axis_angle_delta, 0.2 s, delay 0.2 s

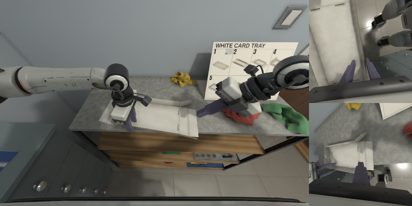R 403 -188 1002, 20 45 -87, -35 -80 -50, 0. L 398 103 921, 0 0 -100, -98 19 0, 40. Base. Head 0 49. Camera 148 0 1355, 66 0 -75, 0 -100 0

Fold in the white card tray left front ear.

right position: 0.0 0.0 0.0
left position: -0.4 0.1 0.0; rotation: 0.47 -0.88 -0.06 0.1; gripper: 0.0
base: 0.0 0.0 0.0
head: 0.2 -0.1
